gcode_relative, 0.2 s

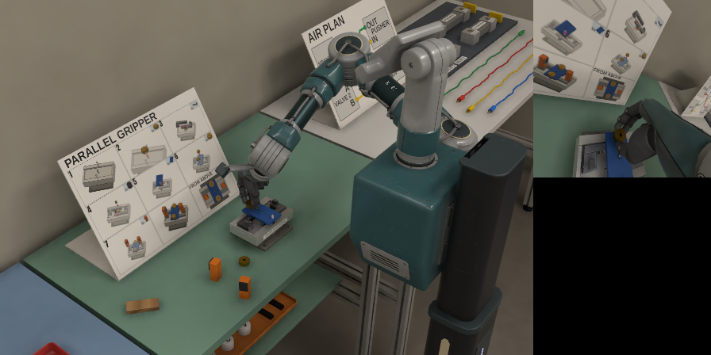R 473 -20 76, -1 0 -100, 84 -54 -1, 15, tips 7 31 123, 24 60 125, 6 62 125, -10 40 58, -21 40 53. Base. Camera -443 1046 1162, 51 -63 -59, -78 -63 0

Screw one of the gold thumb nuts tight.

G91 G1 X-0.1 Y-0.3 Z0.0 A0.3 B0.0 C-7.3 S0.0
M100 (thumb) 2.0 -0.1 -0.5
M100 (index) 0.0 -1.3 -0.5
M100 (ring) -0.1 0.4 -1.1
